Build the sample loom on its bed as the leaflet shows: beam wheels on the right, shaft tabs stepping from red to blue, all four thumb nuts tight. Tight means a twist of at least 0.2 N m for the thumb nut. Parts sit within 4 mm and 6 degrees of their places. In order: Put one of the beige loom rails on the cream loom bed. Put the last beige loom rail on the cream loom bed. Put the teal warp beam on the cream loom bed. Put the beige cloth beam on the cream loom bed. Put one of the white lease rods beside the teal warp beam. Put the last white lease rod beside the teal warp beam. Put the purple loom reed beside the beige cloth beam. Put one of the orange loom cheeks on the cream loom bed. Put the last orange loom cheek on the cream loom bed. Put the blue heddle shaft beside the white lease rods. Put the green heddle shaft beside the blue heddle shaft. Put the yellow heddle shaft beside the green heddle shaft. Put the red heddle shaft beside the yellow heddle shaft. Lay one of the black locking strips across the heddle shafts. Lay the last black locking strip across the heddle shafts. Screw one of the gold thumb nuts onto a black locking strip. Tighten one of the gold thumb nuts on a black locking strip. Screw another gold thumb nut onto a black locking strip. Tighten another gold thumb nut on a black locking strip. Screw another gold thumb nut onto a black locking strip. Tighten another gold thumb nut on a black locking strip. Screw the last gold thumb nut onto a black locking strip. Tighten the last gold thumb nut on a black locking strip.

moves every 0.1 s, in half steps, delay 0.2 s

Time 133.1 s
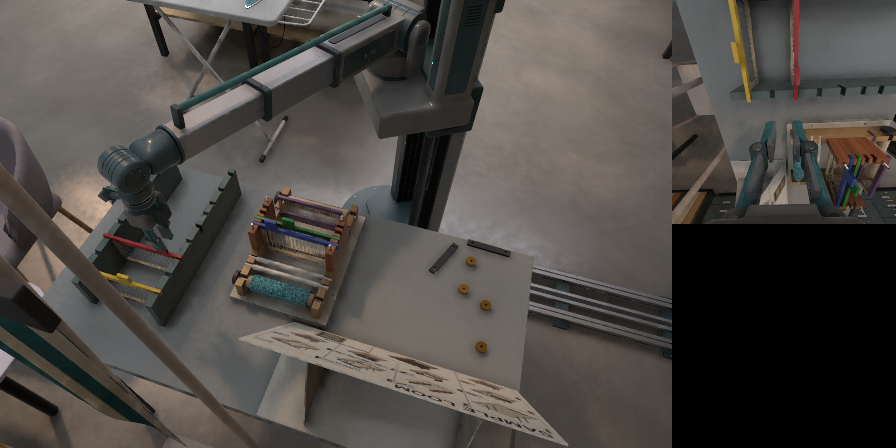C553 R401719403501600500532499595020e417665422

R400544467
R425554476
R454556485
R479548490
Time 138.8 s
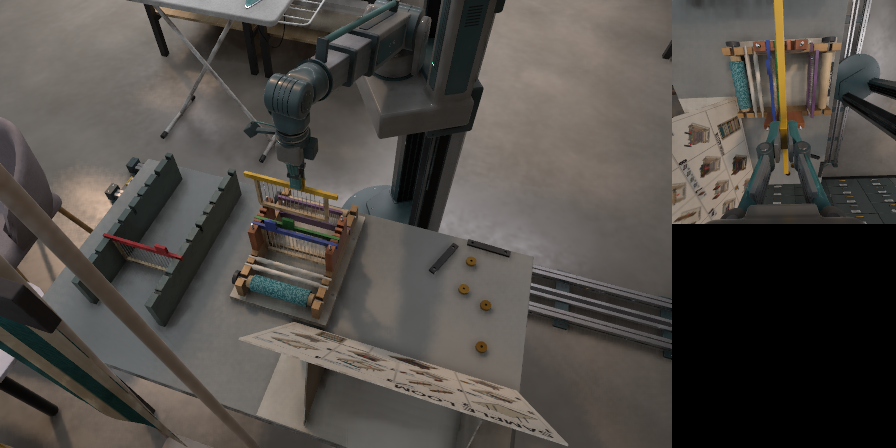C553 R480698428500600500532500595007e490648450

R500506498
hold
R500502500
hold
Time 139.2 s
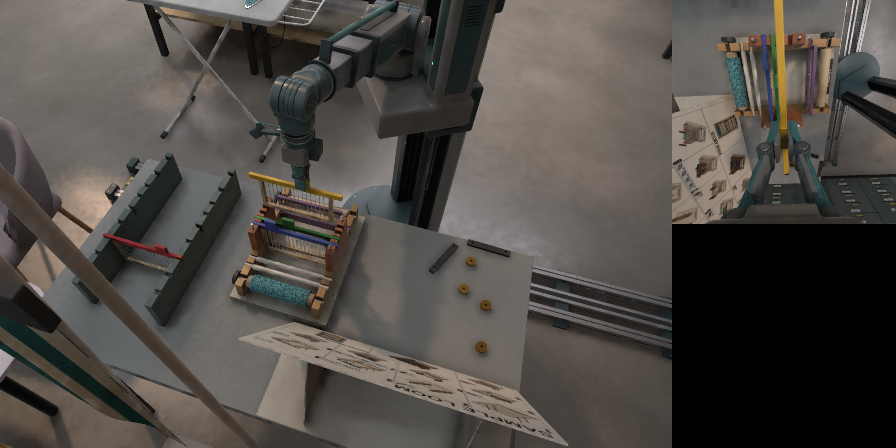C553 R482699428500600500532500595007e492650451

hold
R500516502
R500532502
R500556502498500500500
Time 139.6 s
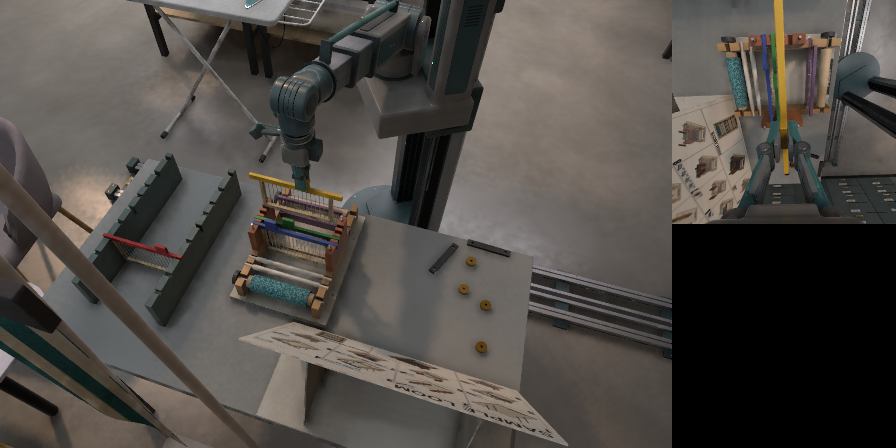C553 R482699428500600500532500595007e492650451

R500572502
R500588502
R500594500
R500592500
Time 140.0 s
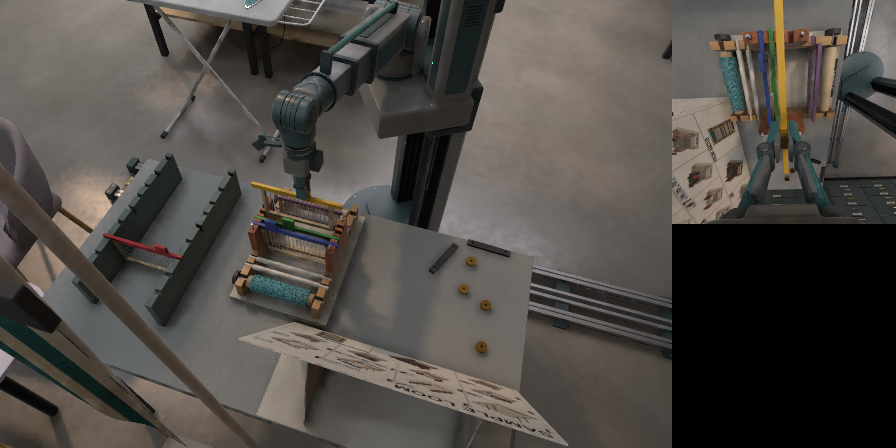C553 R482709429500600499532501595007e492657452

R500582498
R502560500
R502538500
R500522502
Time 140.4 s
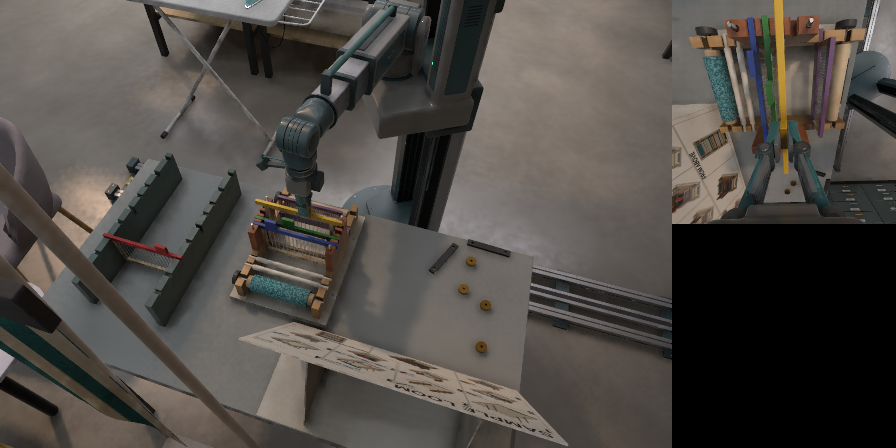C553 R482725428500600499532501595007e492670452

R498512500
R498508500
R500506500
R500504500
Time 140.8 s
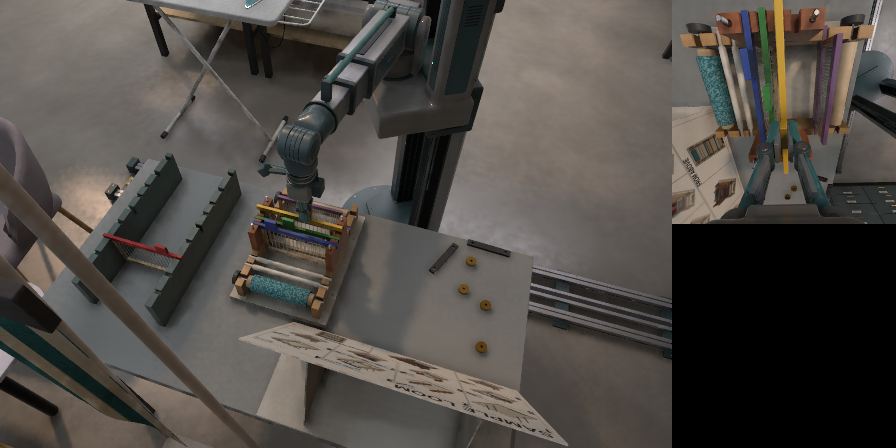C553 R482729429500600499532501595007e492675452

hold
hold
R500500500
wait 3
R498502500502500500500
R498504500
R498508498
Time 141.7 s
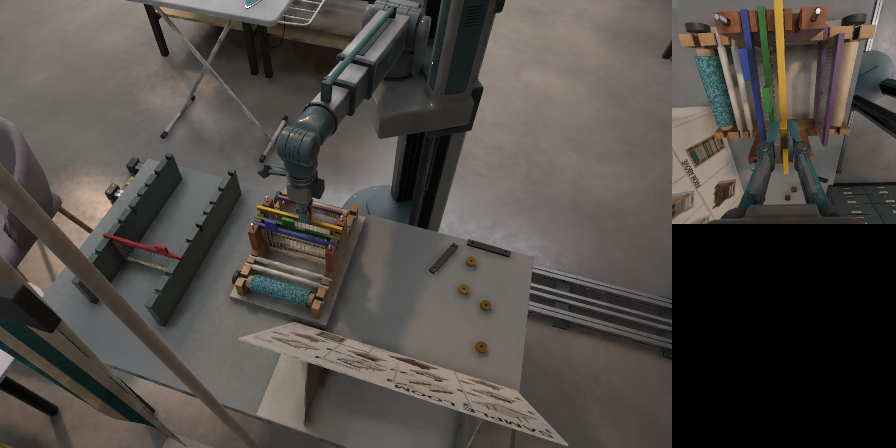C553 R482730429500600499532501595007e492676452

R498510500
R500510500
R500510500
R500508500
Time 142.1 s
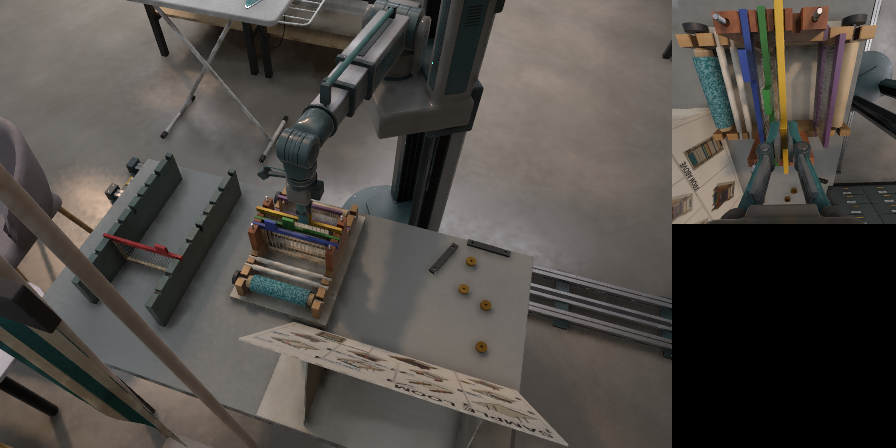C553 R481731428500600500532500595007e492677452

R500510500
R500510500
R500510500
R500508500
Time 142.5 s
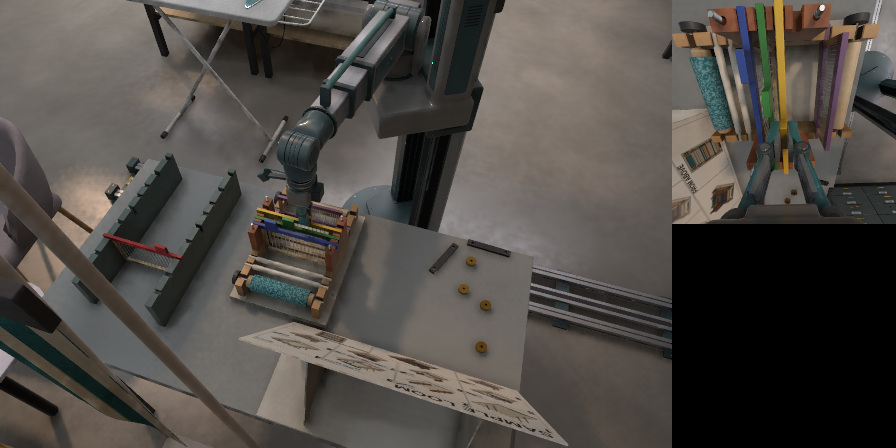C553 R481733429500600500532500595007e492678452

R500506500
R500504500
hold
hold
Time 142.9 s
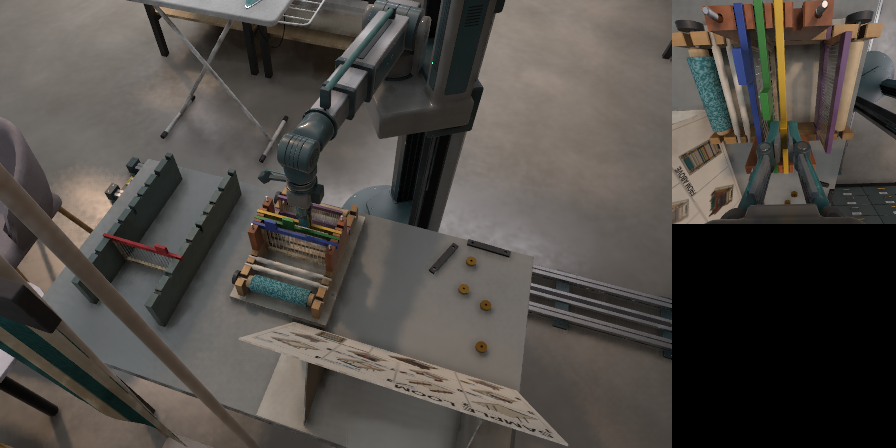C553 R481734429500600500532500595007e492679452

hold
R500500500500500500515
R500500500500500500513
hold
hold
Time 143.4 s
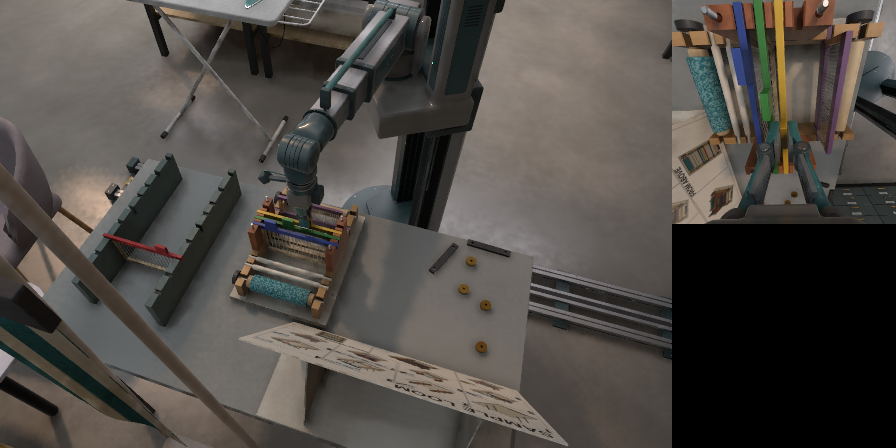C553 R481734428500600500532500595007e492680452

hold
hold
R500492500
R500476500
R494450501
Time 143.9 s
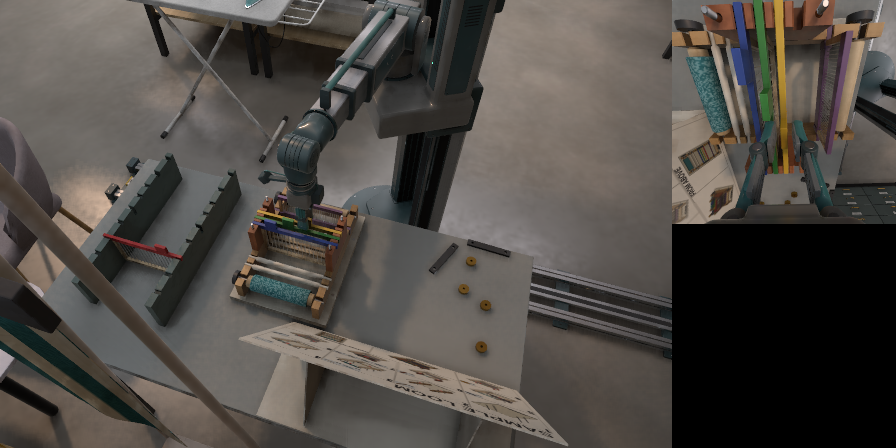C553 R481734428500600500532500595020e492680452

R486426500
R461418496
R429428492
R398450488
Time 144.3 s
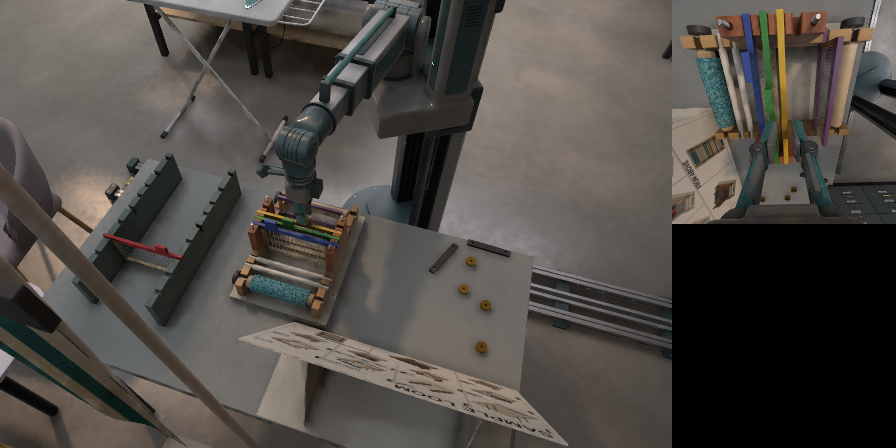C553 R480727429500600500532500595020e491674452

R381474483
R375494482
R373506482
R373514482
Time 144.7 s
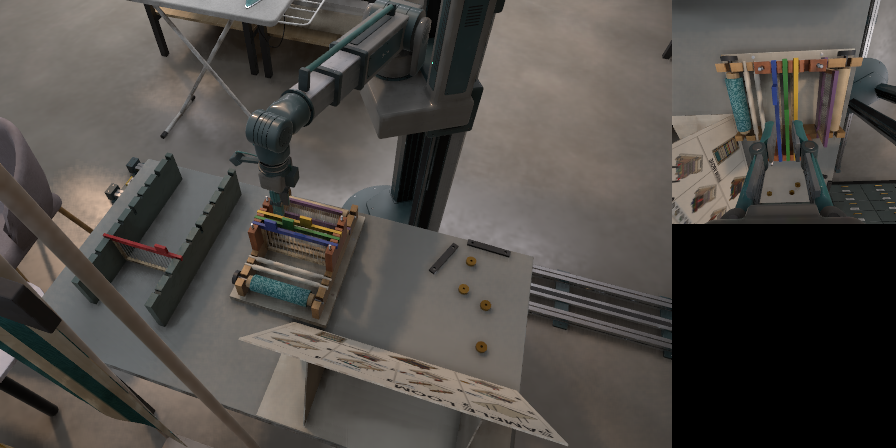C553 R466717427501600500532500595020e478665449

R371516483
R373516480
R373518478
R375520478
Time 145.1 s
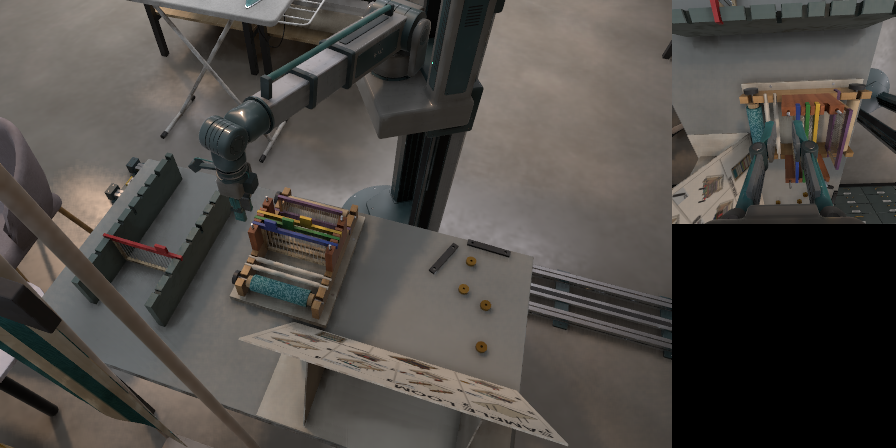C553 R444719423501600500532500595020e458666444

R373520480
R373518482
R373516482
R379522482
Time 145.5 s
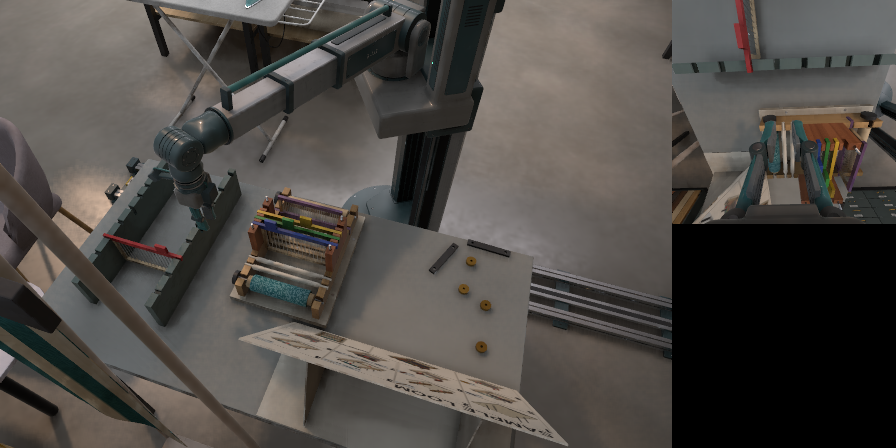C553 R422722419501600500532500595020e438668439

R387532481
R410542486
R441546491
R469540495
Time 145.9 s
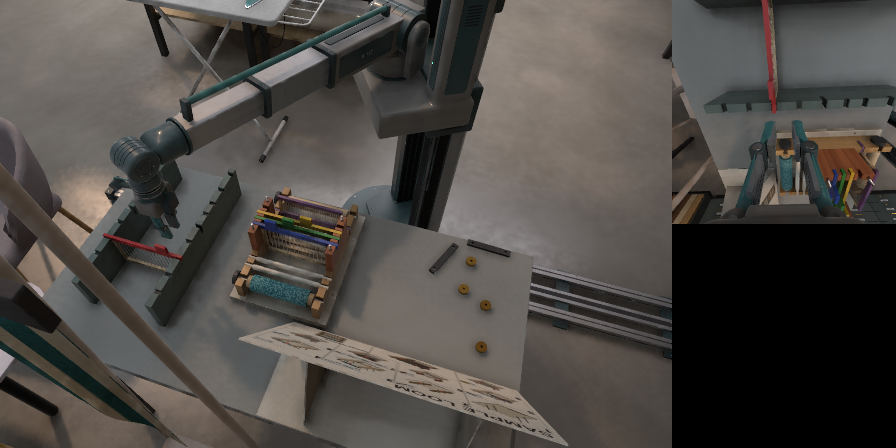C553 R401726416501600500532500595020e418672435

R488526499
R496512500
hold
hold
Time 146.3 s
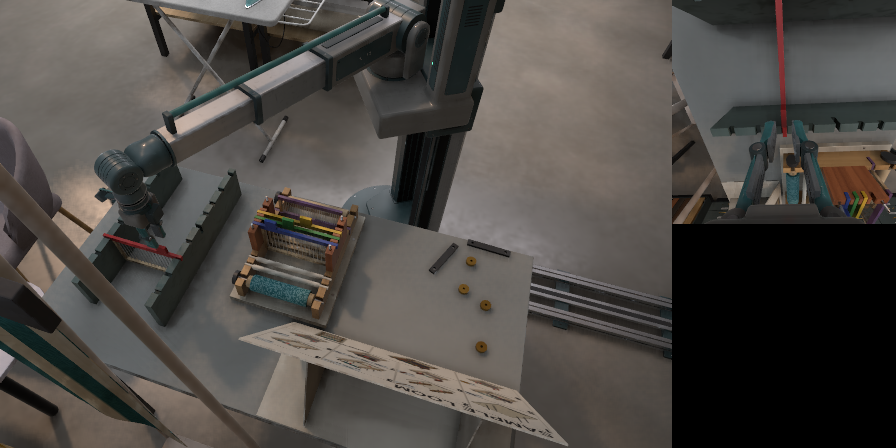C553 R393733415501600500532500595020e411678433

hold
R500514500
R498526500
R498540500
R498546500
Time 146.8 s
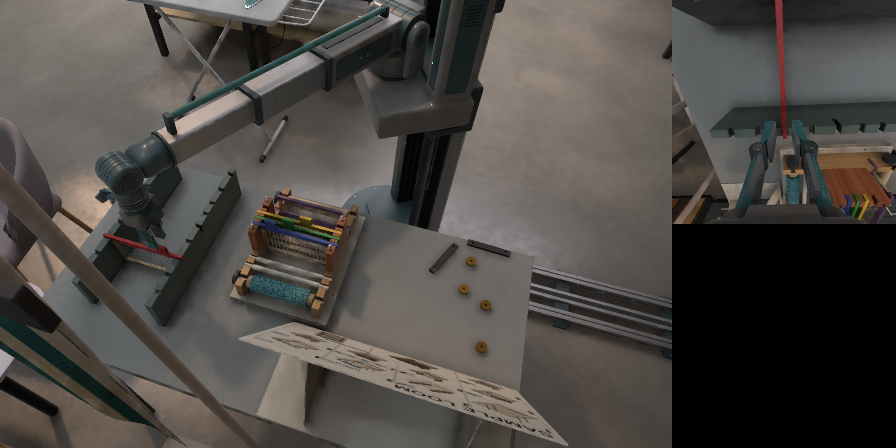C553 R393734415500600500532500595020e411678433

R500542500
R500534500
R500522498
hold
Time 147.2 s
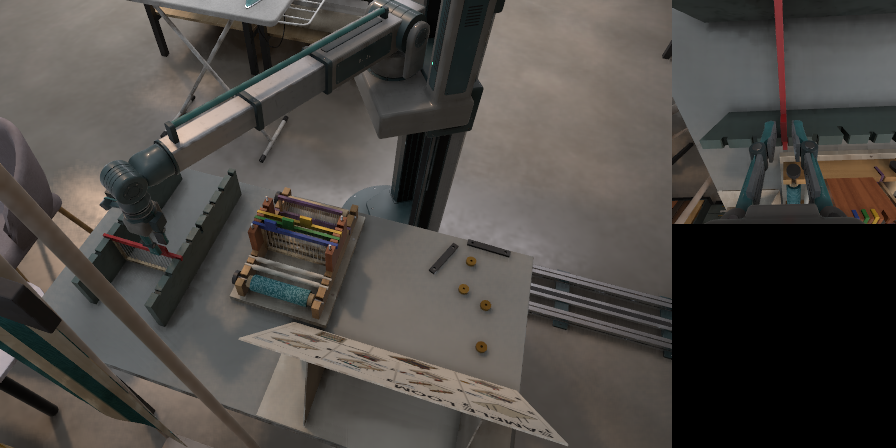C553 R392741415500600500532500595020e410685433

hold
hold
R500500500500500500480
hold
hold
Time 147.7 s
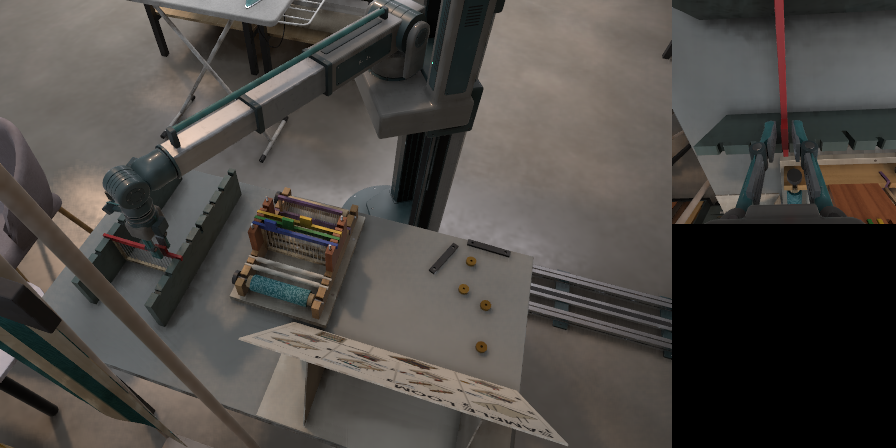C553 R392744415500600500532500595020e410687433

hold
hold
hold
R500496500
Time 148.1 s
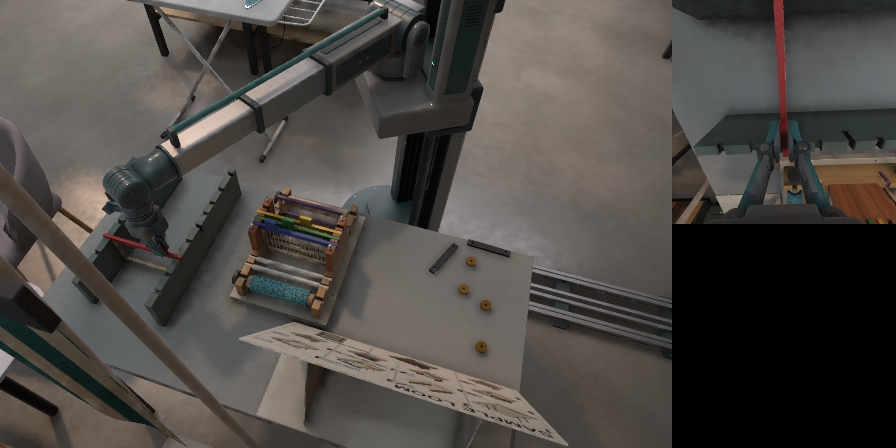C553 R392744415500600500532500595007e410687433

R500482500
R500462498
R500432498
R498408500
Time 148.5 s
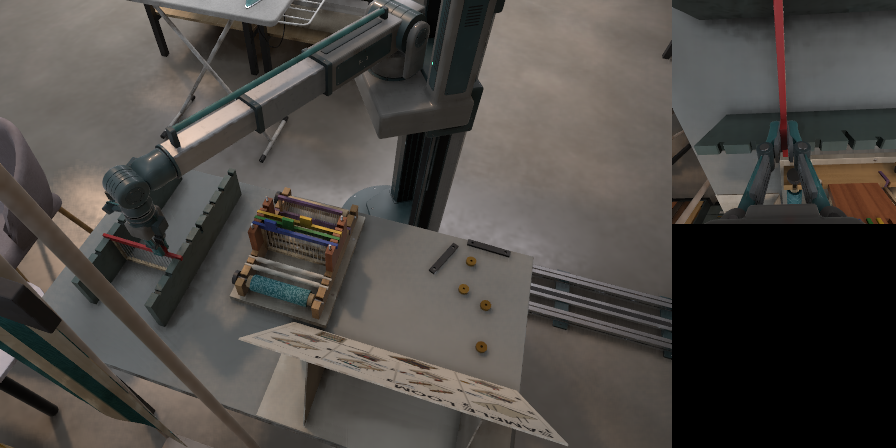C553 R392743415500600500532500595007e410687433

R498386502
R500374504
R506368501
R518370502
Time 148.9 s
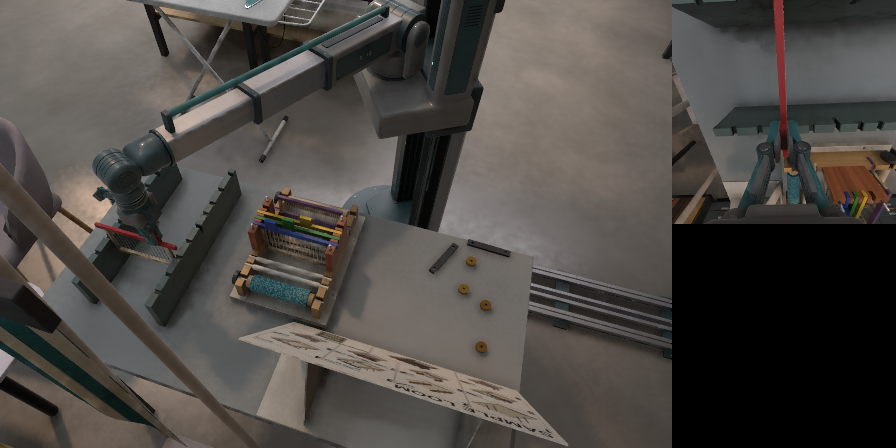C553 R392729415500600500532500595007e410674433

R541380503
R563392507
R586408512
R602424514
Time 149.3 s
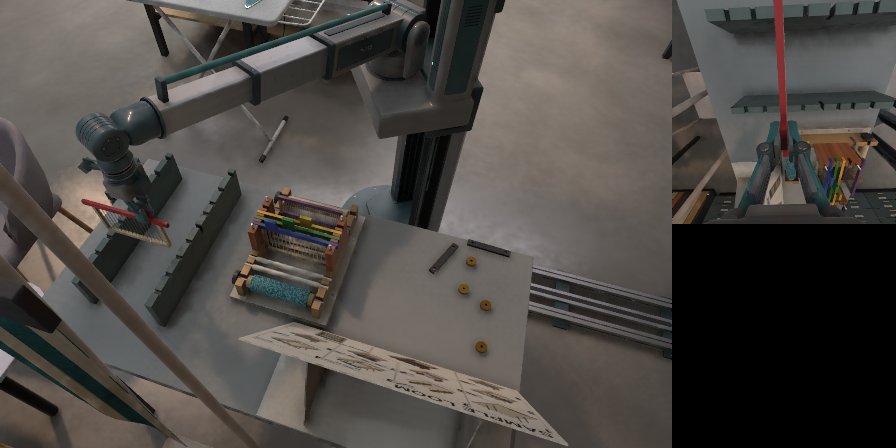C553 R395707415500600500532500595007e412654433

R617442517
R623454516
R629466517
R629476517
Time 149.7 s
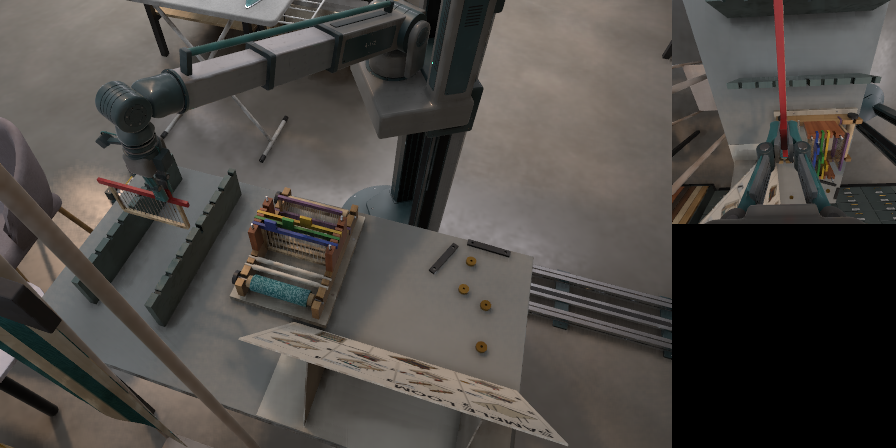C553 R411693417500600500532500595007e428642436

R631488519
R631496519
R629506519
R627512518
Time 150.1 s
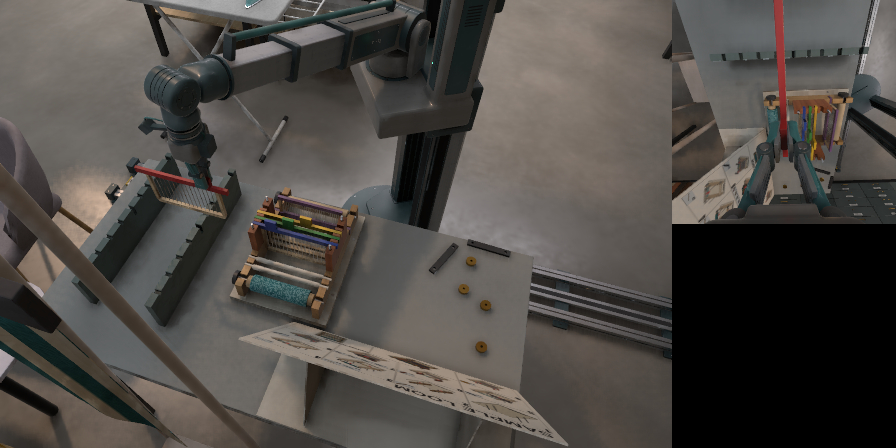C553 R434688421500600500532500595007e448638440

R627518518
R625522518
R627528520
R627532520
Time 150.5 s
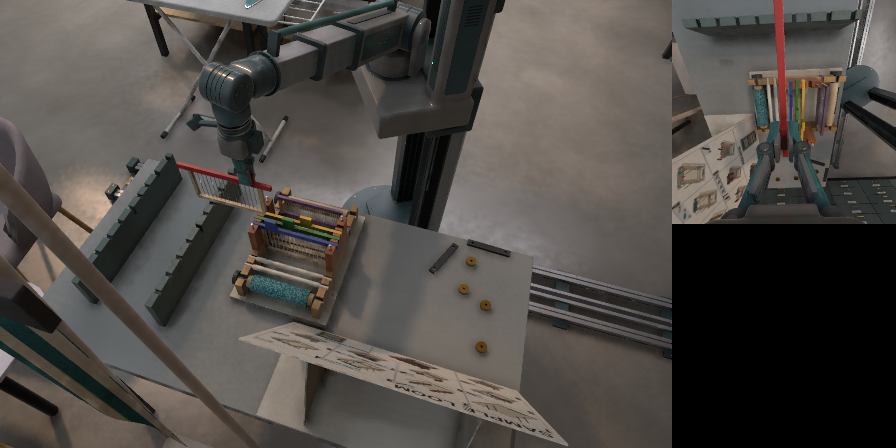C553 R456689424500600500532500595007e469640445

R625534518
R617530517
R596524511
R573518508
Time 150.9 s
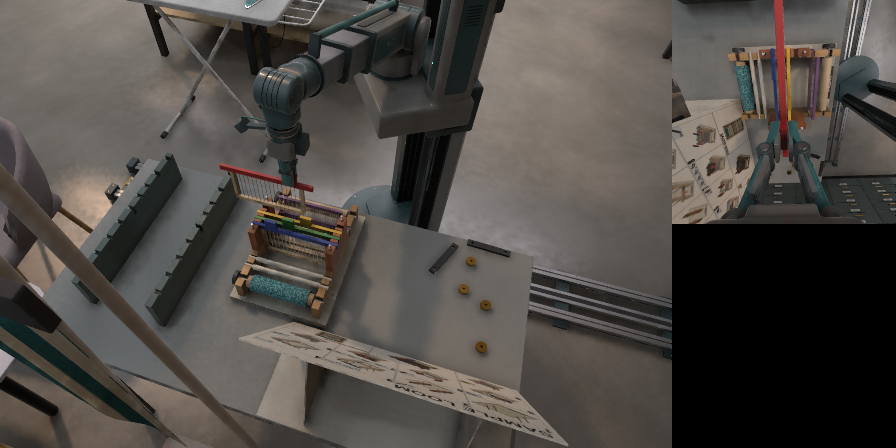C553 R478695427500600500532500595007e488646450

R543514503
R520510502
R506508501
R500506500
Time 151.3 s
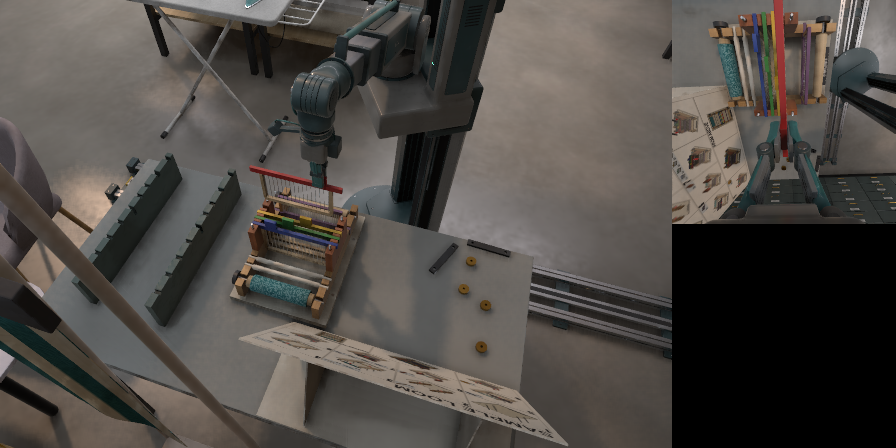C553 R492698429500600500532500595007e500649452

R500504500
hold
hold
R498516500
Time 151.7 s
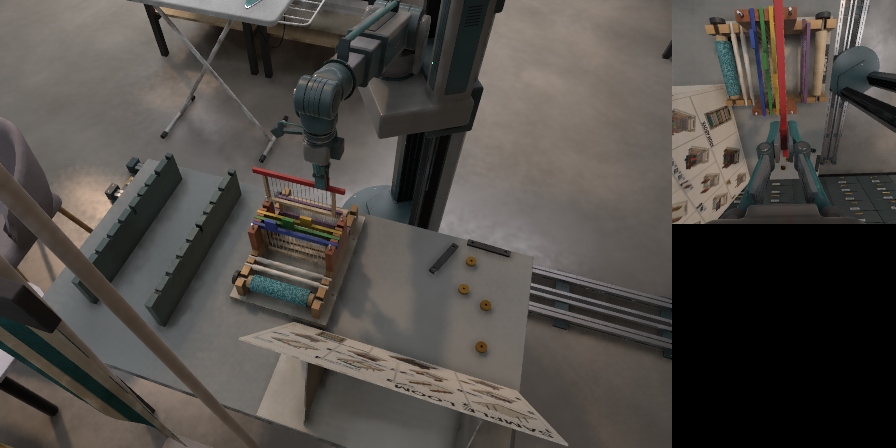C553 R492699429500600500532500595007e501650452

R496534502
R498558502
R500574504
R502584502
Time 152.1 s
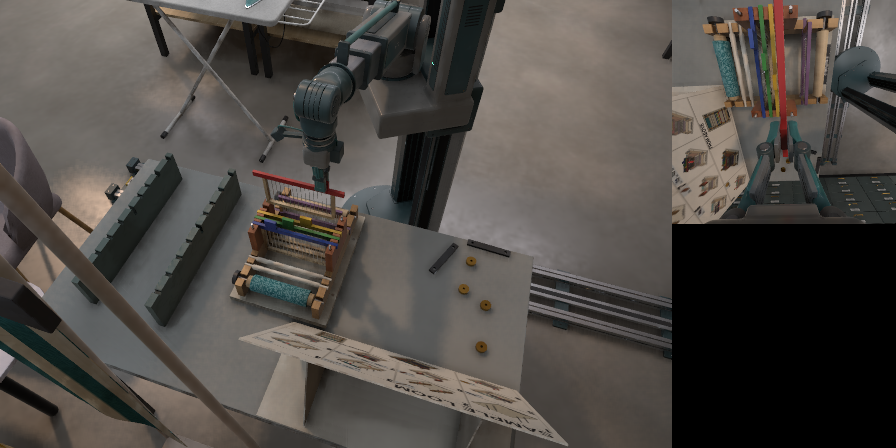C553 R492703429500600500532500595007e501652452

R500590502
R500590500
R498584500
R498562500
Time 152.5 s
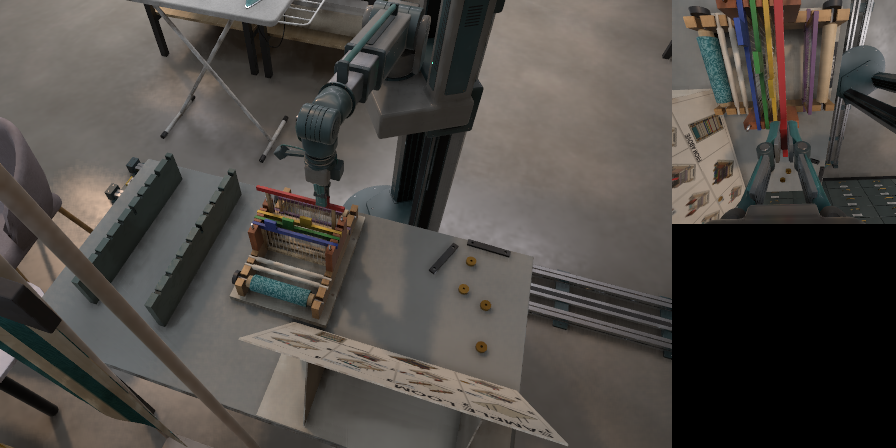C553 R492718430500600500532500595007e501664453

R498540502
R500520502
R500512500
R500508500
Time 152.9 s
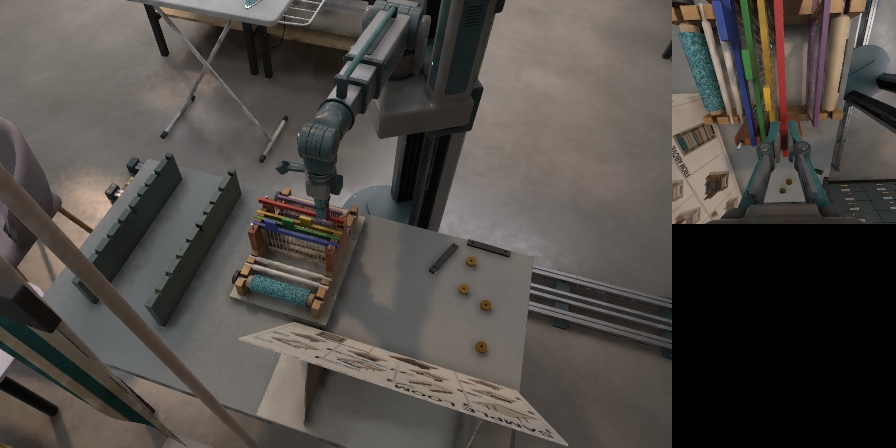C553 R492728430500600500532500595007e501674454

hold
hold
hold
R500502500
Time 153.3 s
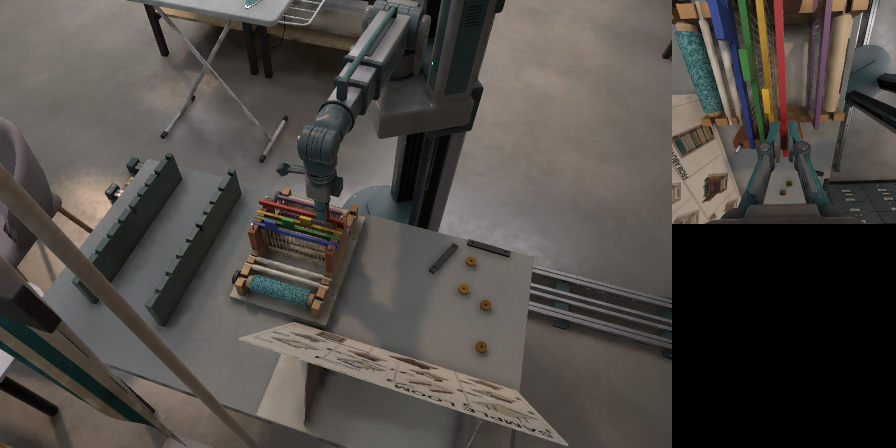C553 R492730430500600500532500595007e501676454

R500504500
R502506498498500502500
R502506498
R502508500
R500508500
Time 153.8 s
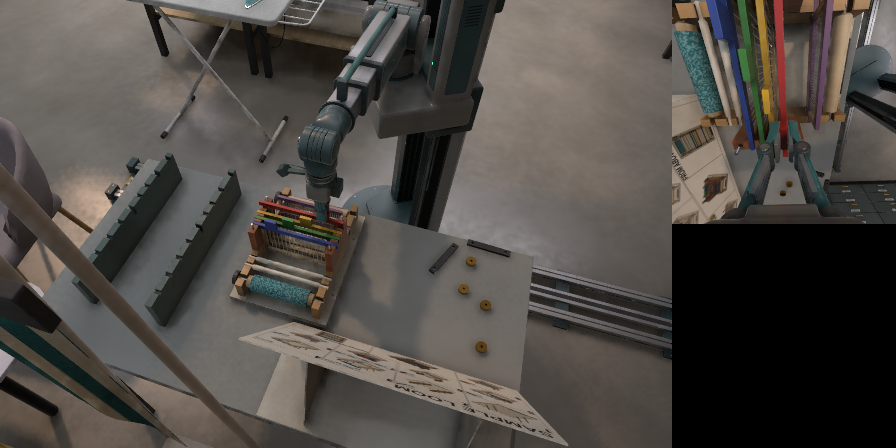C553 R492730430500600499532501595007e501676454

R500510502
R500510500
R500510500
R498510500
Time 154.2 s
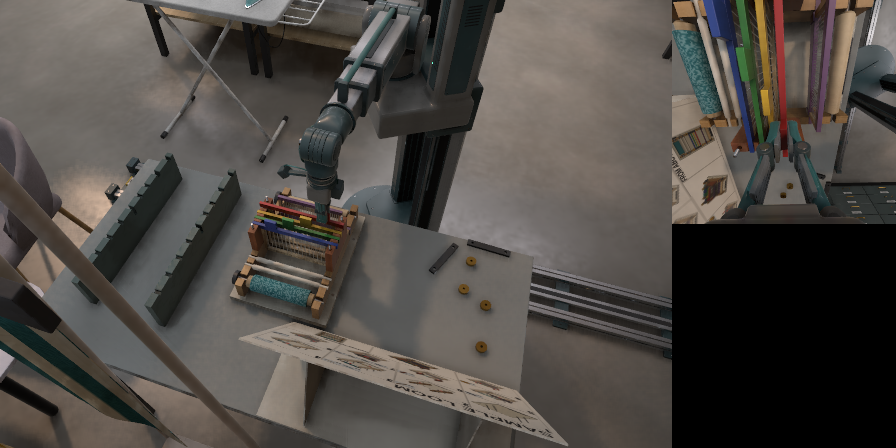C553 R492732430499600499532501595007e502677454

R498508500
R498508500
R498508500
hold
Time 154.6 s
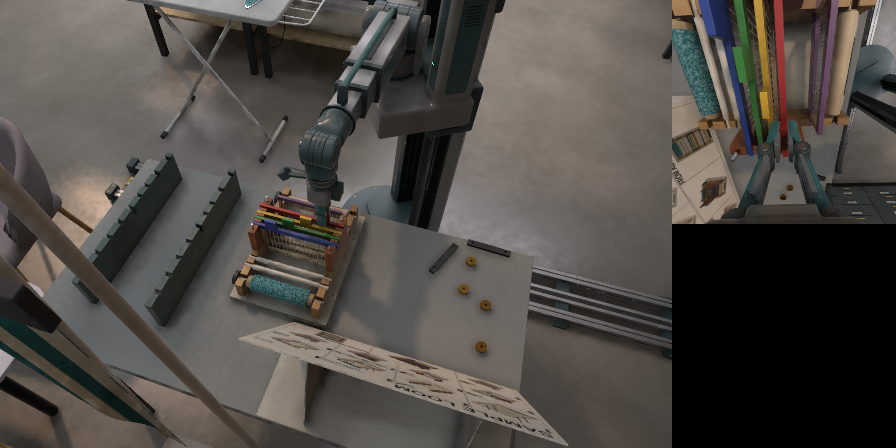C553 R492734430500600499532501595007e501679454

hold
hold
R500502500502500500525
hold
hold
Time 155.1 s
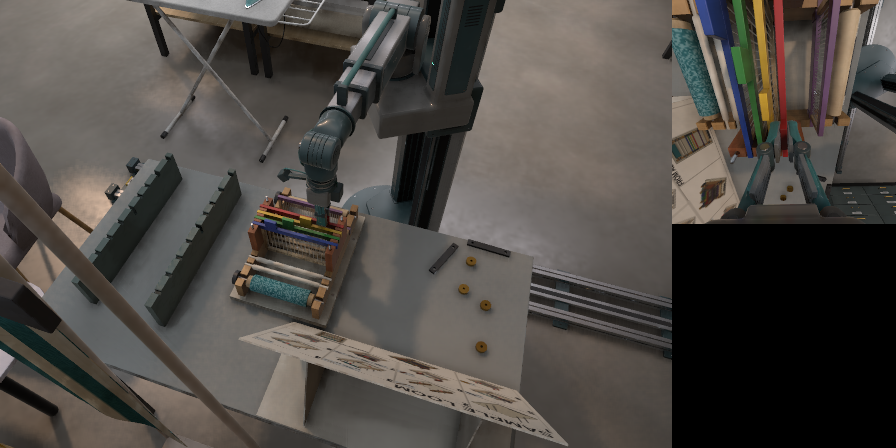C553 R492734430500600499532501595007e501680454

hold
hold
R500500500
R500496500500502500500
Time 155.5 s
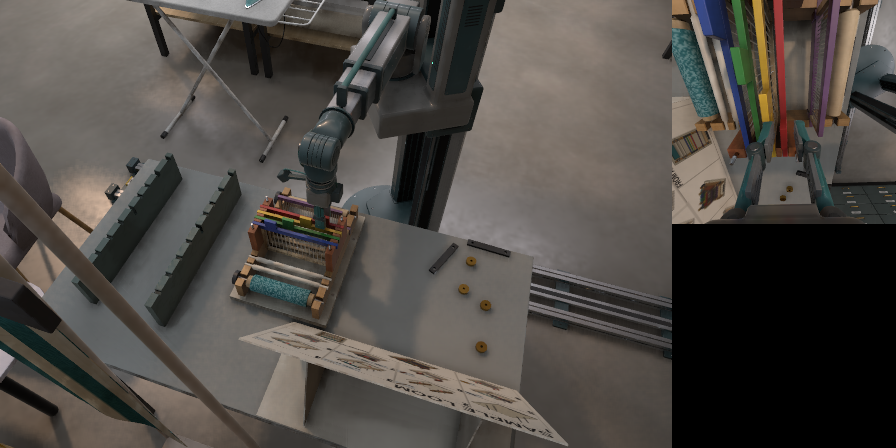C553 R492735430500600500532500595031e501680454

R502480502500506500500
R508462501500514500500
R524450499500534500500
R542446499500552500500
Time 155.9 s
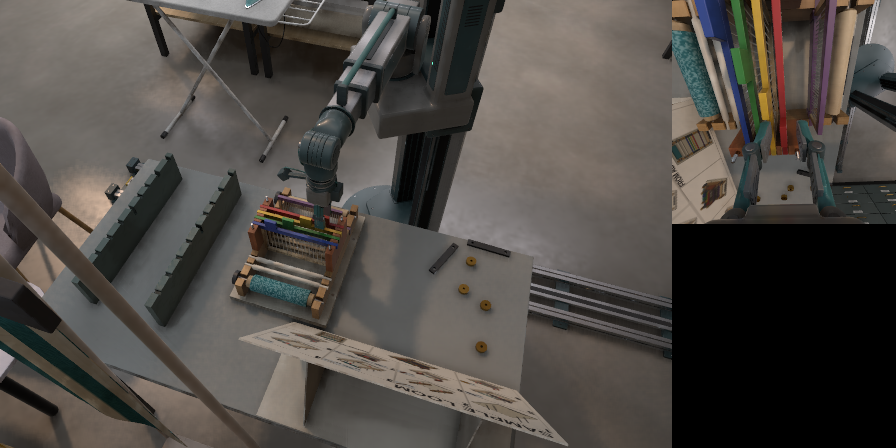C553 R492733430500600500534500594032e501679454

R564460497500566500500
R580478495500572500500
R596500493500574500500
R604516492500572500500
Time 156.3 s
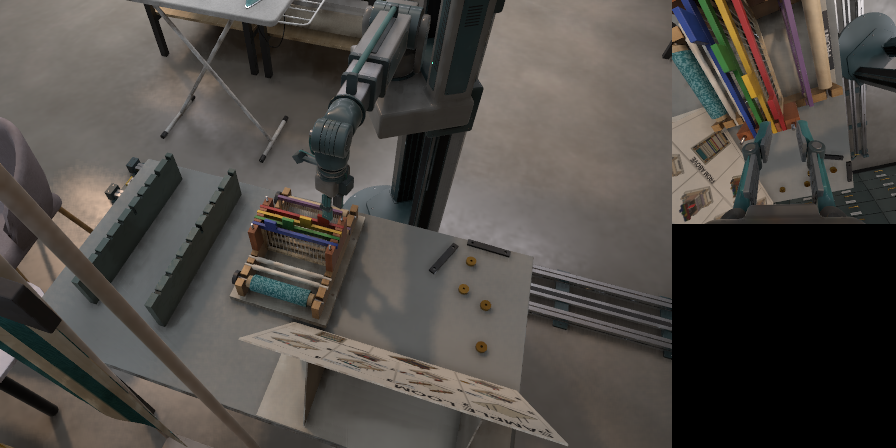C553 R500725430500600500561501579032e506672454

R606526492500572500500
R604534492500574498500
R604540492500574498500
R604548492500574498500
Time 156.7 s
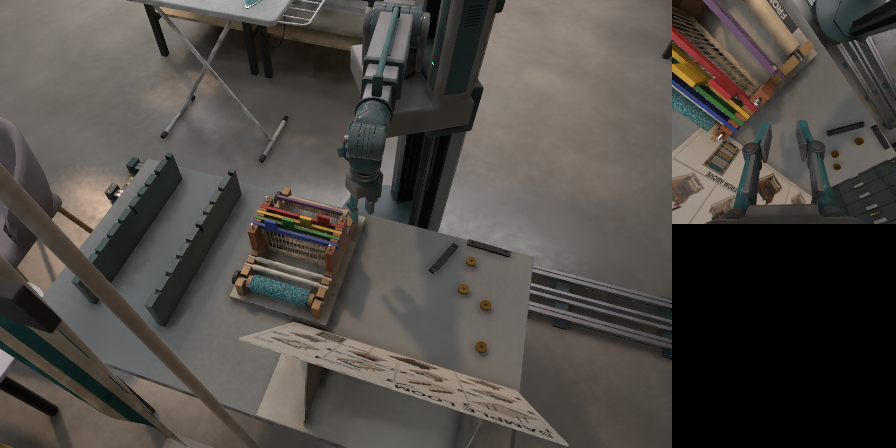C553 R517727429499600500589501546032e521673453

R606556492500574498500
R608562494500574498500
R608566494500574498500
R608572496500574500500
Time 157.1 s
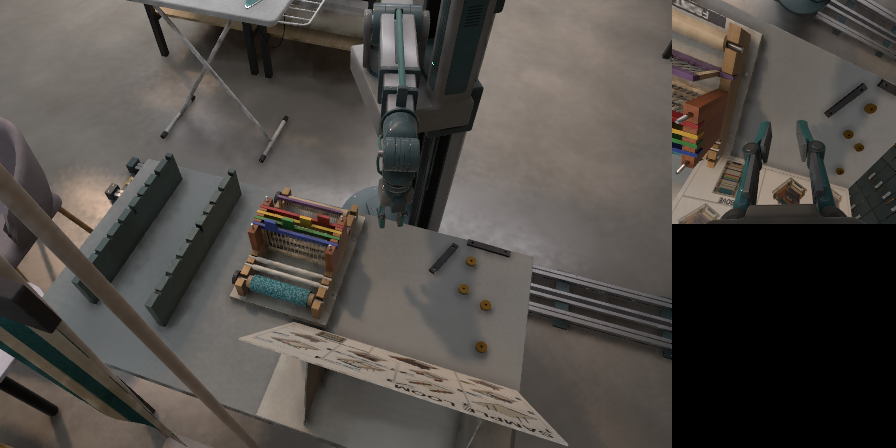C553 R535736428499600500600501504032e536680453

R604576496500574500500
R600578497498574498500
R596578497498568498500
R592574497500560498500
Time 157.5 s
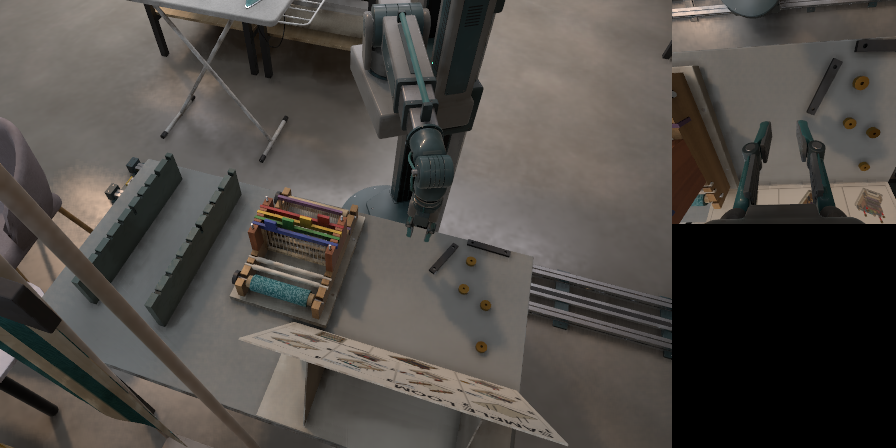C553 R554749428499600501592501461032e551690452

R580564499500540498500
R562550499500522498500
R536532500
R516518500
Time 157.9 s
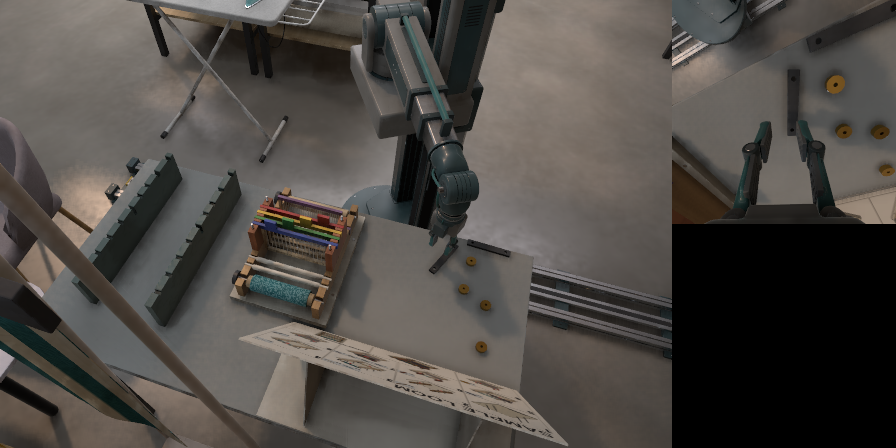C553 R569761427500600500575500434032e564701451

hold
R500502500500500500500
hold
hold
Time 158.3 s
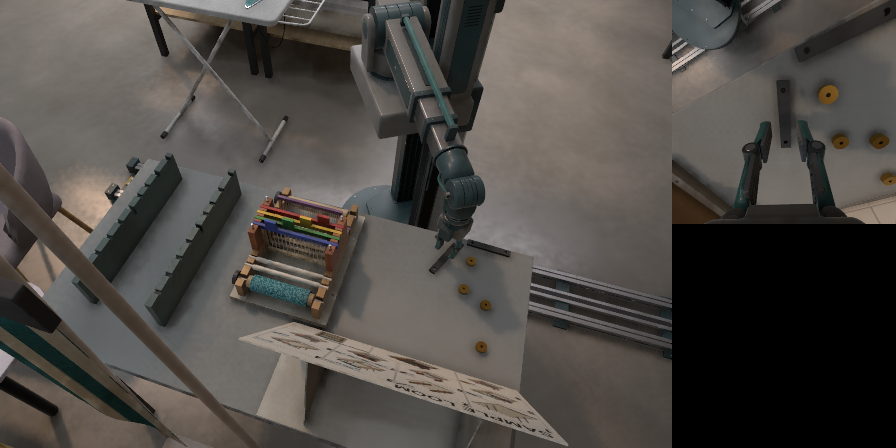C553 R572764428500600500573500432032e568704451

R500518498
R500538496
R500550496
R500548496
R500530498
hold
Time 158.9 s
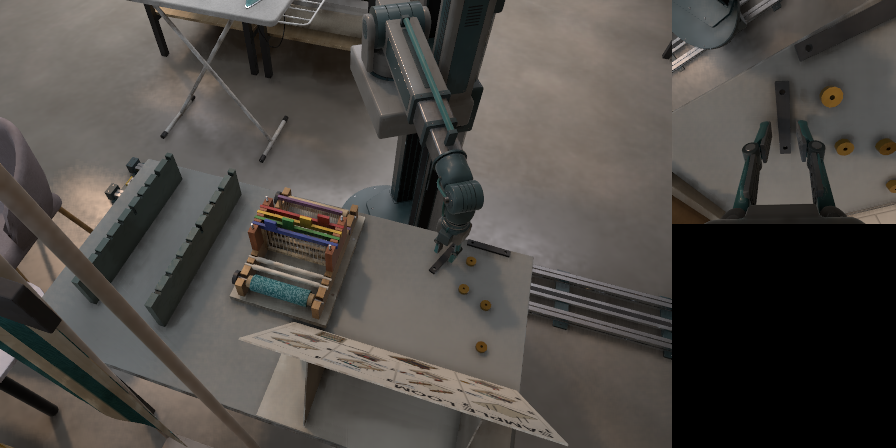C553 R572769427500600500574500432032e568708451

hold
hold
R500500500500500500468
hold
hold
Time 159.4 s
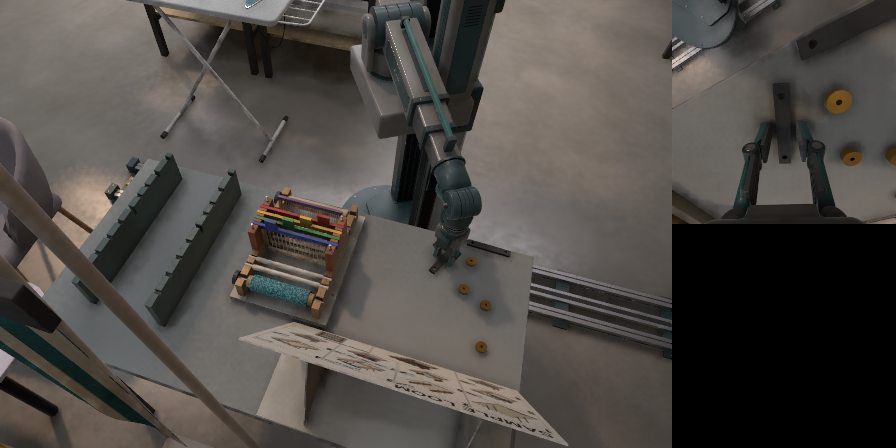C553 R572773427500600500574500432032e568712450

hold
hold
hold
R498498500
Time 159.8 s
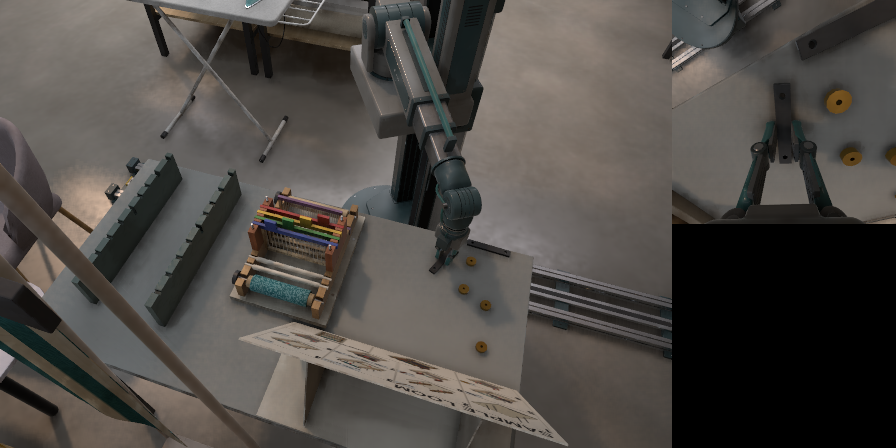C553 R572773427500600500574500432017e568712450

R496482500
R492458501
R480428502500496500500
R462408504500492500500
